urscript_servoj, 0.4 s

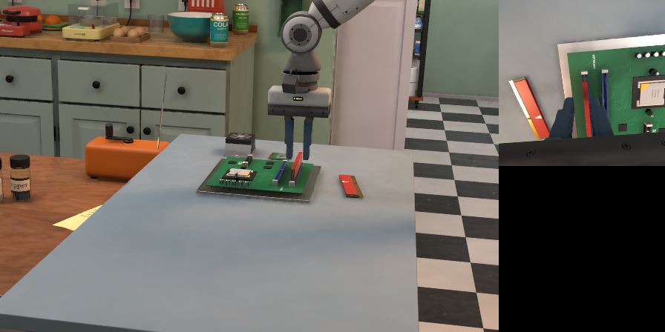R joints -11 27 103 0 51 93, 571 99 73, -2 0 -100, 99 14 -2, 20. Torso joints 455. Camera 199 1553 480, 29 -91 -28, -95 -31 3
servoj([-0.1908, 0.4730, 1.7912, 0.0018, 0.8967, 1.6154])
rq_move(209)
set_torso([0.455])

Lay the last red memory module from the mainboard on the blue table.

servoj([-0.1929, 0.4769, 1.7846, -0.0023, 0.8828, 1.6197])
